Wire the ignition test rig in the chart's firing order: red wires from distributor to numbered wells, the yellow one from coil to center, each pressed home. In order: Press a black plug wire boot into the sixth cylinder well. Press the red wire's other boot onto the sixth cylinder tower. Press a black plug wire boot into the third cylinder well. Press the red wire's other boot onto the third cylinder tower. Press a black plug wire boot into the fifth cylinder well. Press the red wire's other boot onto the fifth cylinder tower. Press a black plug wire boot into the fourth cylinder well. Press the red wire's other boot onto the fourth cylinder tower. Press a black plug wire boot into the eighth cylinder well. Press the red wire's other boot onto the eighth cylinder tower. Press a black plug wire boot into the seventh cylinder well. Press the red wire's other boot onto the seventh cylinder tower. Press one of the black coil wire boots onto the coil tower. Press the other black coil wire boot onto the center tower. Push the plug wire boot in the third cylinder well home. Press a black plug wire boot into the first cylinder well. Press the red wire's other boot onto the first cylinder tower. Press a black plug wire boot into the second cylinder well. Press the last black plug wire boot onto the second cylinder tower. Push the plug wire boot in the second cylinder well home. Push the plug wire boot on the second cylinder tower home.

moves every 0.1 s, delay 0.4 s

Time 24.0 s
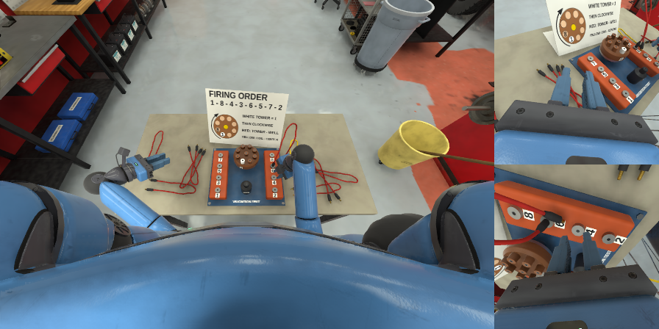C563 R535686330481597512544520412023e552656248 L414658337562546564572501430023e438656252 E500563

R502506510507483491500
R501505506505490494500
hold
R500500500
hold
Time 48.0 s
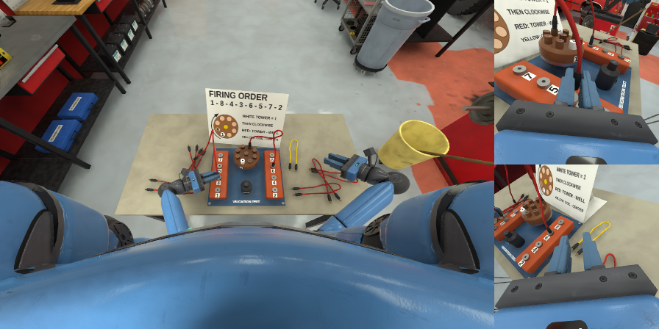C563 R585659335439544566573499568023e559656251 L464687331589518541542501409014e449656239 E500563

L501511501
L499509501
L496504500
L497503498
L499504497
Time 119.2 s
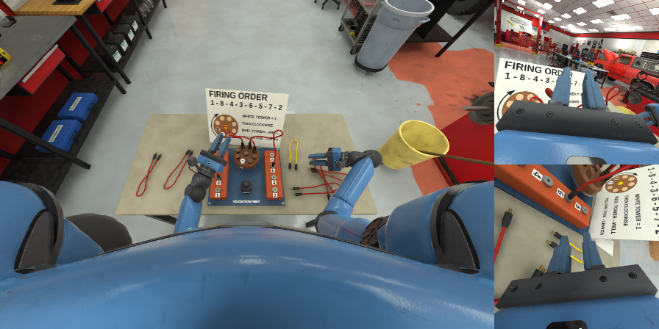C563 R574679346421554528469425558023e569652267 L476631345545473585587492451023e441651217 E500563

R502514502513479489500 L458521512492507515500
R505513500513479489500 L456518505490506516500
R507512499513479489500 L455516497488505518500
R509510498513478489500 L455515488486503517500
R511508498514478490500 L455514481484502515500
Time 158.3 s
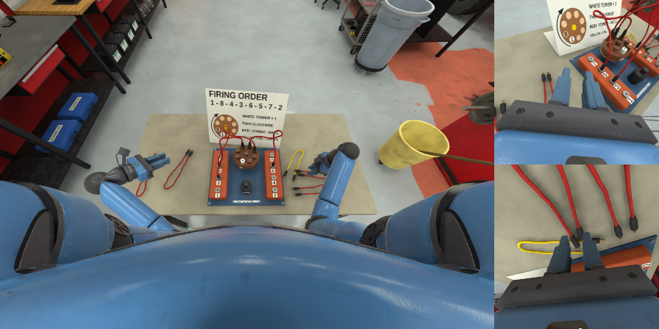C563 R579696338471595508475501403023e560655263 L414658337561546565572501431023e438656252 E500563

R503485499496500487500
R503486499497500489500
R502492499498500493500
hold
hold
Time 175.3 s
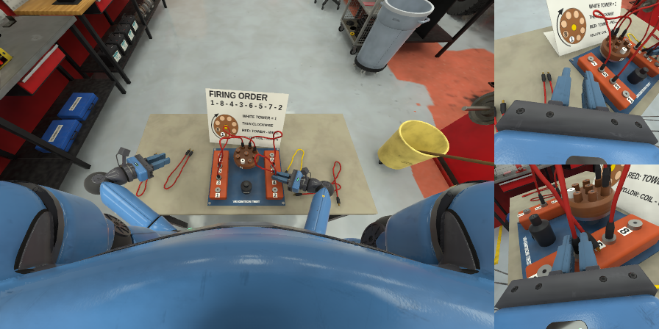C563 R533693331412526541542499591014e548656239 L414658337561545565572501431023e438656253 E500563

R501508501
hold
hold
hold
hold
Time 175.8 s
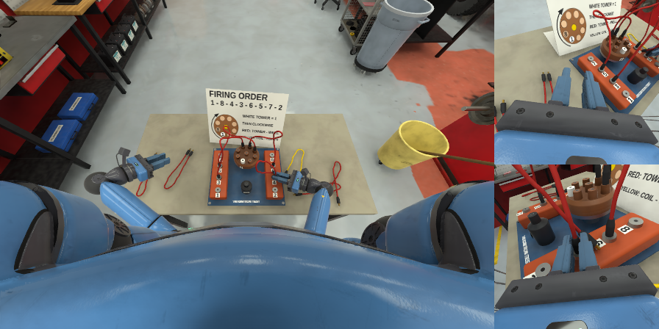C563 R533694331412525541542498591014e548656240 L414658337561545565572501431023e438656253 E500563

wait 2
R501502500
R501499500
R500498500
R501498500500500500514
R501498500501500501509
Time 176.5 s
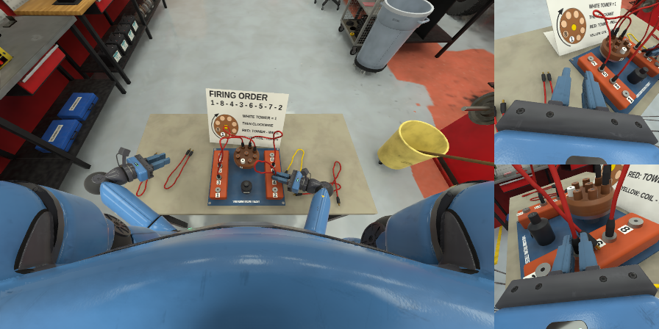C563 R533694331412525541542498591014e549656240 L414658337561545565572501431023e438656253 E500563

hold
hold
R502499499
R510497495
R518494492
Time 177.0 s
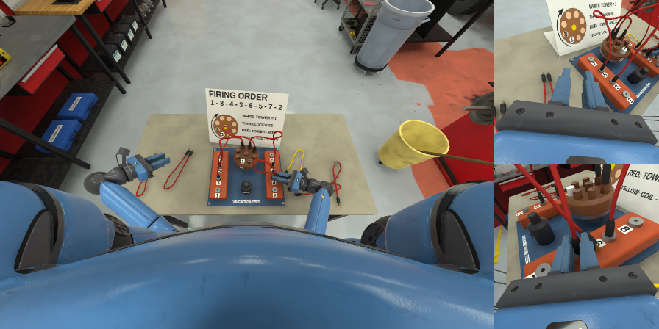C563 R533694330412525541542498591023e548656238 L414658337561546565572501431023e438656252 E500563

R521492490
R520492490
R512495494
hold
hold
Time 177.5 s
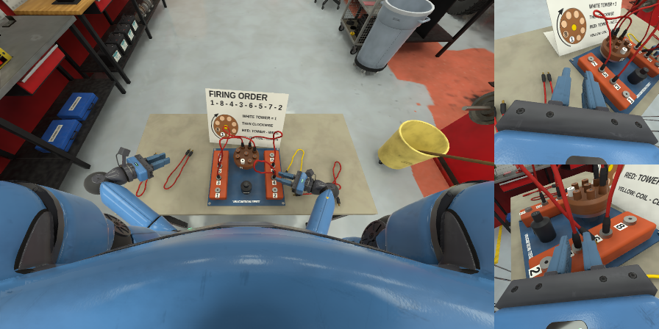C563 R538692328413525541542498591023e547656239 L414658337561546565572501431023e438656252 E500563

hold
R511489494499498497504
R521478490498496493500
R515471500498493486500
R502467514498491480500
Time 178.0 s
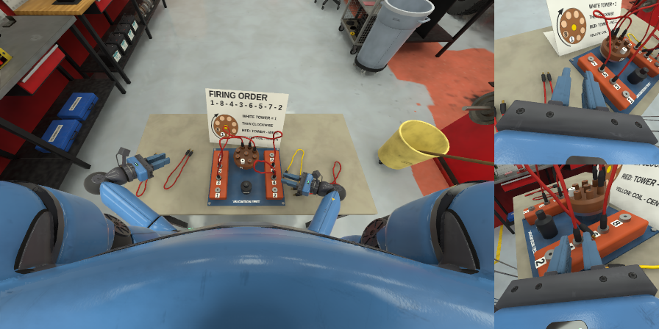C563 R542690326412525541542498591023e547656239 L414658337561546565572501431023e438656252 E500563

R487465519500493477500
R476467515505496478500
R470474498510500481500
R468482481514502483500
R469486475516502484500
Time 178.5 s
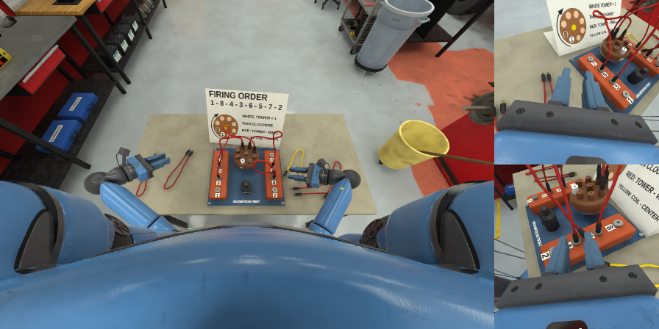C563 R547676328418548531531492595027e549656244 L414658337561546565572501431023e437656252 E500563

R471489478517500485500
R475499486514499488500
R480508495509499491500
R489508499504499496500
hold
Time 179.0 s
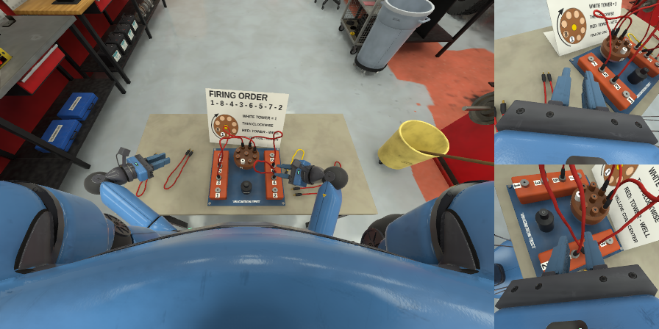C563 R531664323439566544523461589027e547654228 L414658337561545565572501431023e438656252 E500563

R499500500
hold
R499501500
R495507506
R489514512
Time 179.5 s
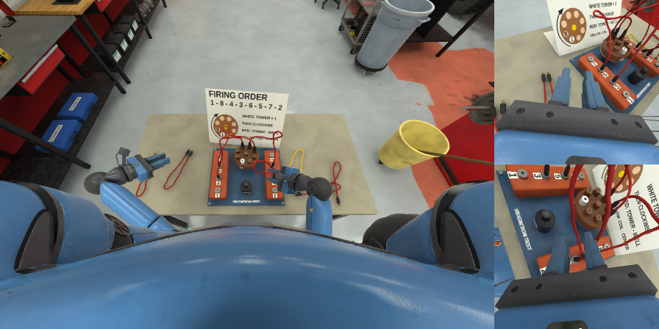C563 R523666320446567551517449584027e551651214 L414658337561546565572501431023e438656252 E500563

R486518514
R487517512
R492509507
R497502501
R500500499501500500500
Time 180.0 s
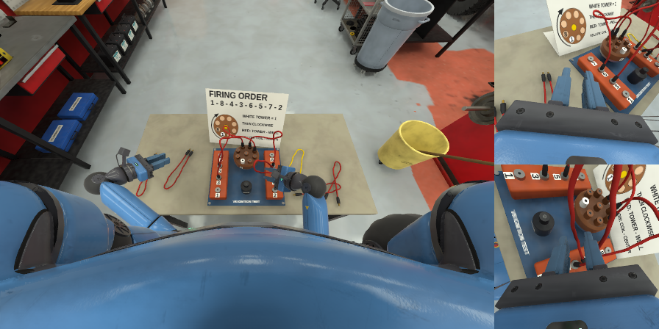C563 R520670324446567551517449584027e552651217 L414658337561546565572501431023e438656252 E500563

R500500499501500500494
hold
R501500500
hold
R500500500
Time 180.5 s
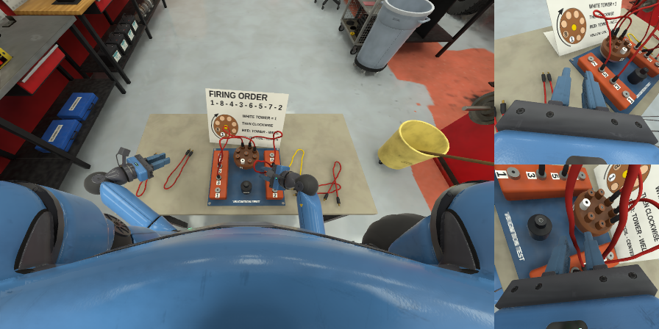C563 R517674326446566552517449584027e555652219 L414658337561546565572501431023e438656252 E500563

R500500500500500500494
hold
R500499500500500500495
hold
R500500500500500500497
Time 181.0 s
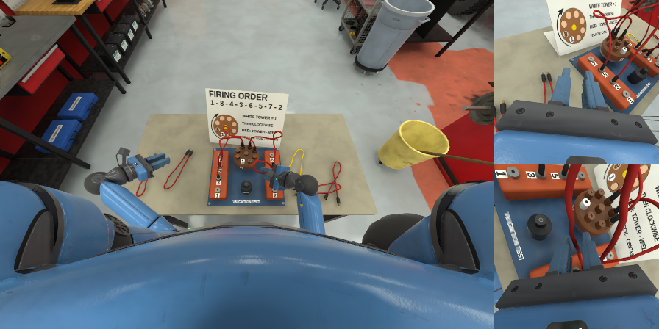C563 R517674326446566552517449584015e554652218 L414658337561546565572501431023e438656252 E500563

hold
R500500499500500500497
hold
R500500500
hold
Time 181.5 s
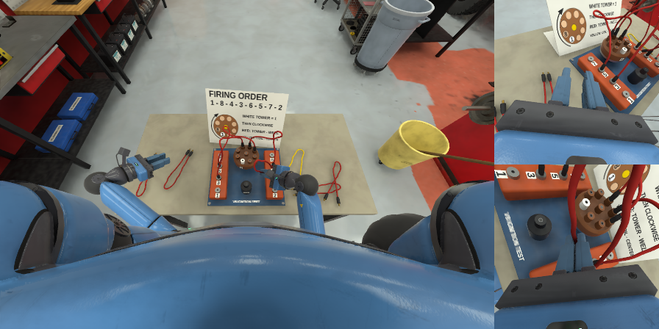C563 R517674326446566552517449584006e554652219 L414658337561546565572501431023e438656252 E500563

hold
hold
R490492496497498503500
R481485492494497506500
R480484492493497507500
R483486493493496508500
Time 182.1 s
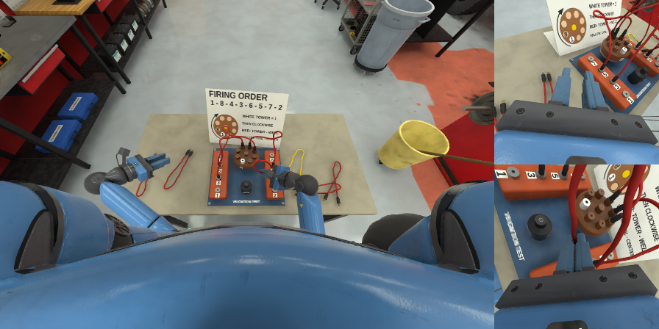C563 R517674326446566552517449584006e554652219 L414658337561546565572501431023e438656252 E500563

R488487494493496509500
R492489495492496509500
R495490495492495509500
R498490496492495509500
R500490496492496509500
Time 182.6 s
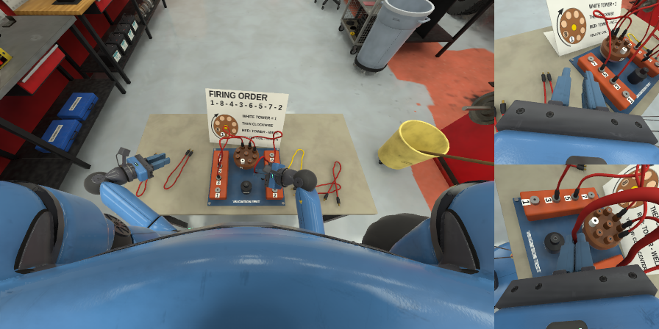C563 R508667322435564541517460590006e555653223 L414658337561546565572501431023e438656252 E500563

R502490495492496509500
R504490494492495509500
R505490493492495509500
R505490492492496509500
R505490491492496509500
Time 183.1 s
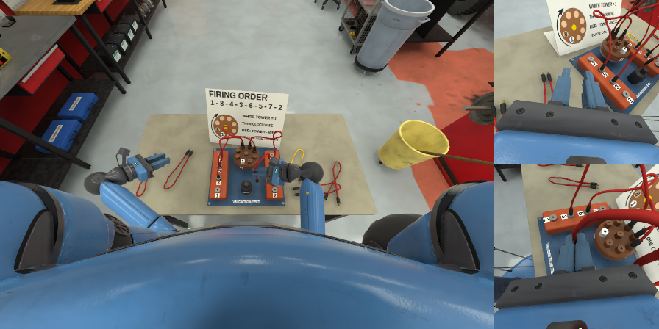C563 R507661320422557526516478596006e552655230 L414658337561546565572501431023e438656252 E500563

R506489491492496509500
R506489492493496508500
R504493495495497505500
hold
hold
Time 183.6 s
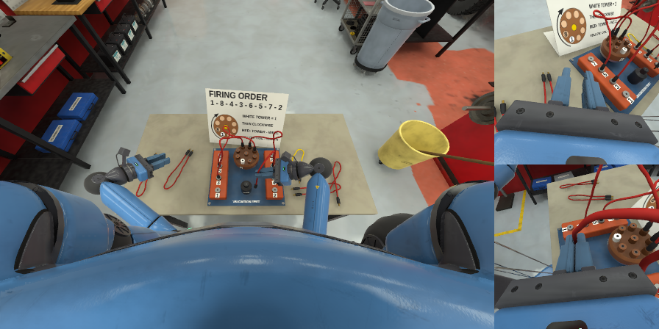C563 R510656316411545511510495599006e550656234 L414658337561546565572501431023e438656252 E500563

hold
hold
L515503502499503500500
L533507503498505501500
L546509496495507502500
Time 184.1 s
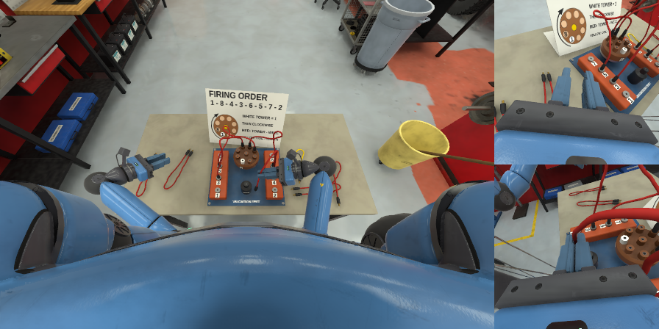C563 R511654314408540506507502600006e550656237 L414658337561546565572501431023e438656252 E500563

L554509486492510504500
L557507478491512506500
L556505473491513506500
L555506473491514505500
L555508475492514505500
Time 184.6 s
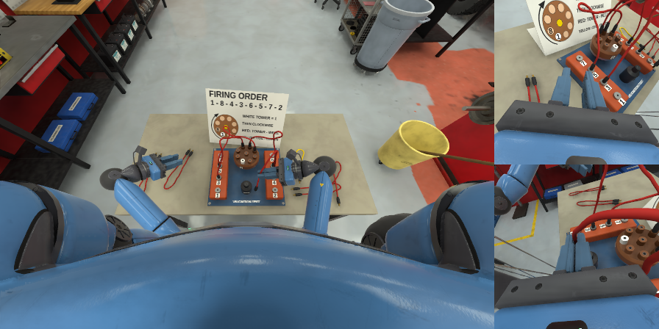C563 R511654314408540506507502600006e550656237 L429661336566551556566498425023e443656249 E500563

L555511478496512503500
L554513481500509501500
L553515481505507497500
L551516479508505493500
L549514475507504490500
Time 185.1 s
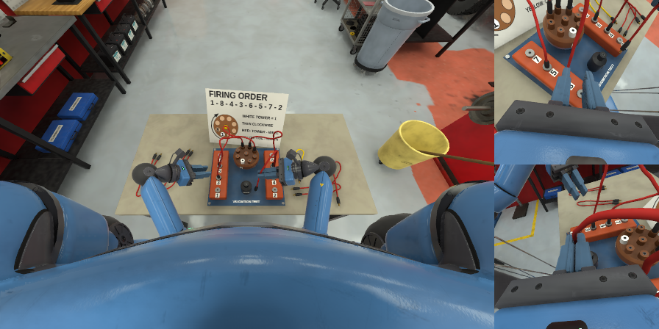C563 R511654314408540506507501600006e550656237 L460665323570565530546492412023e449656237 E500563

L546511474505504490500
L538511482504503492500
L529512492502502495500
L516507498
L505502501
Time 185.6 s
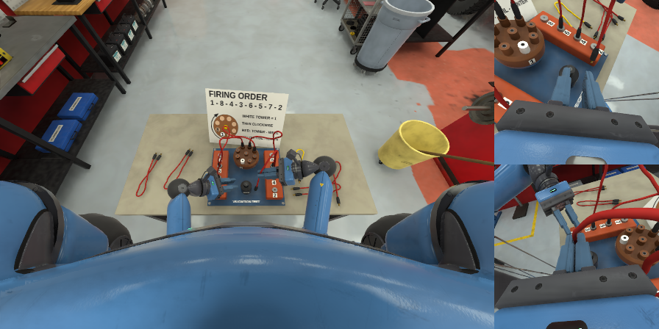C563 R511654314408540506507501600006e550656237 L489673311579555527535497406023e446651217 E500563

hold
hold
L500499499500500499500
L502500500
L513501505498504499500
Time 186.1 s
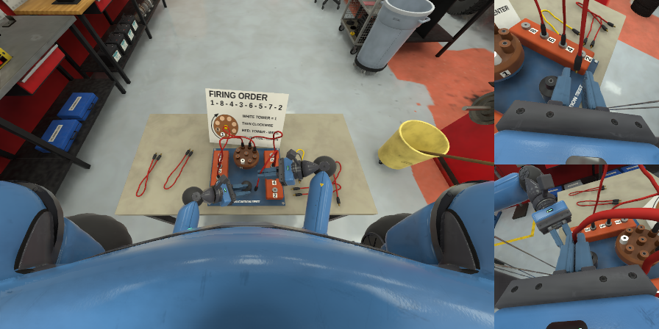C563 R511654314408540506507502600006e550656237 L499677307582550527532497405023e439649212 E500563

L523502510496508498500
L522504509497507498500
L515506505
L510505502
L508504501
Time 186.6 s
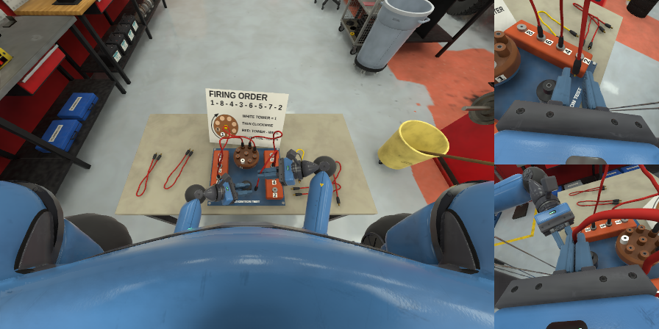C563 R511654315408540506507501600006e550656237 L503678309584549522528495404023e439650215 E500563

L505503500
L503502500
hold
hold
L500500500500500500477
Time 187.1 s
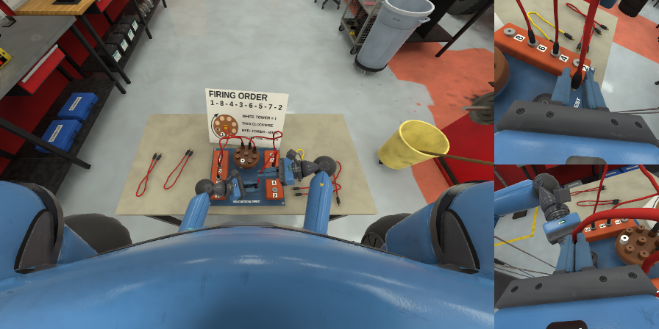C563 R511654314408540506507501600006e550656237 L510680311586549518524493403023e437653224 E500563

hold
hold
hold
hold
hold
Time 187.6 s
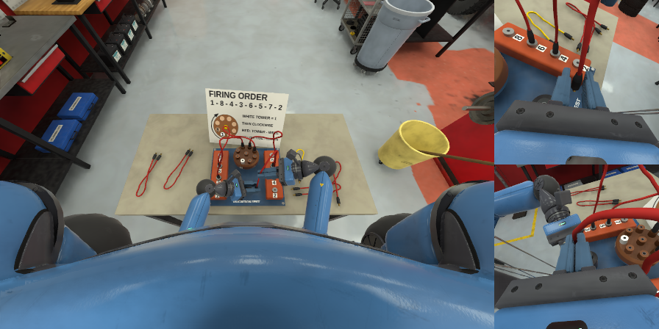C563 R511654314408540506507502600006e550656237 L511681311586549518524492403023e437653224 E500563

hold
hold
hold
hold
R500500500500500500522
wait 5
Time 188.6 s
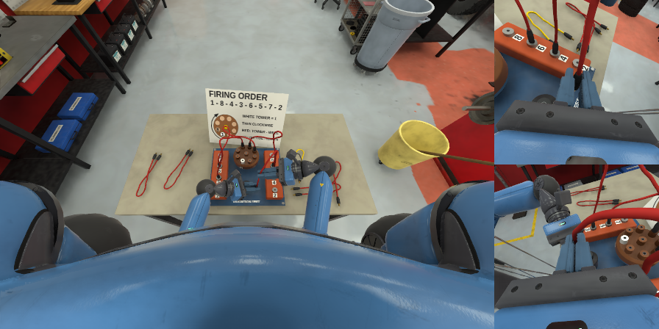C563 R511654314408540506507502600006e550656237 L511681311586549518524493403014e437653224 E500563

R507496499500502500500
R522490498500506500500
R532486497501508500500
R534486497500509500500
R526489498500507500500
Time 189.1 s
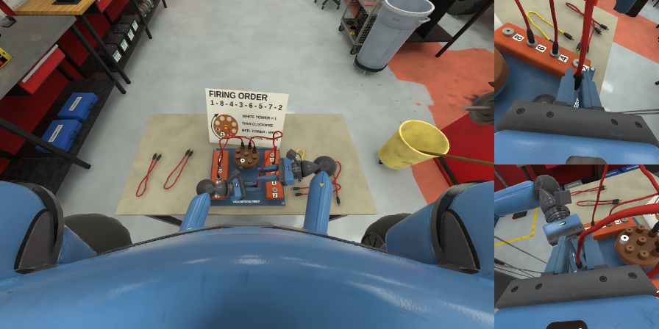C563 R512654314408540506507502600028e550656237 L511681311586548518524493403014e437653224 E500563

R511495499
hold
hold
hold
R517499505498509503495
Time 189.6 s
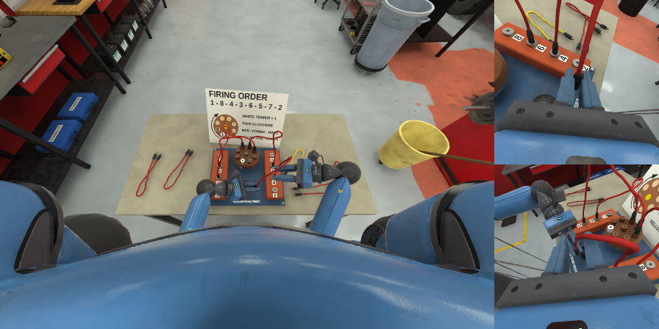C563 R526648313410540519521501598028e547656236 L511681311586549518524493403014e437653224 E500563

R534499511496517507500
R536496521495517513500
R531491532494513518505
R522486540494507522500
R514481544494502523500
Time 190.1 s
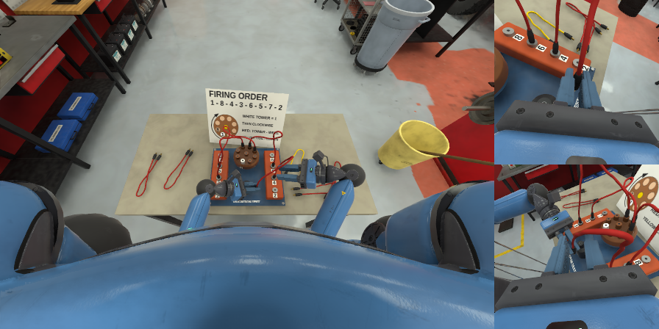C563 R531647314411537526529504596028e546656235 L511681311586549518524492403014e437653224 E500563

R507476545493499524500
R502473545493497524500
R497471544492496523500
R493470543491496522500
R490469541490495521500
